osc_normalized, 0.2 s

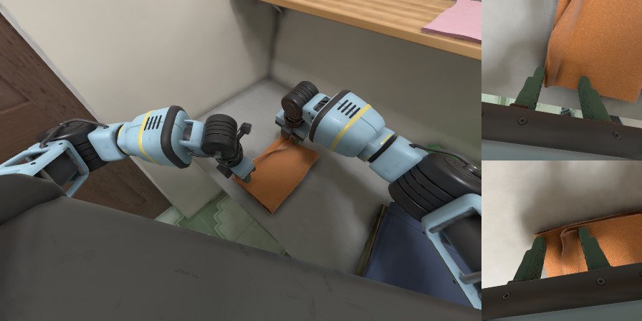R 643 -54 838, 29 -8 -95, -50 -86 -8, 46. L 445 83 845, 19 -17 -97, -50 -87 5, 46. Base. Head 14 55. Camera 180 18 1309, 56 14 -82, 24 -97 0

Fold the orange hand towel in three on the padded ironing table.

[0.016, 0.027, 0.002, 0.035, -0.021, 0.001, 0.17, 0.014, 0.020, 0.005, 0.035, -0.029, 0.000, 0.17, 0.000, 0.000, 0.000, 0.000, 0.000]
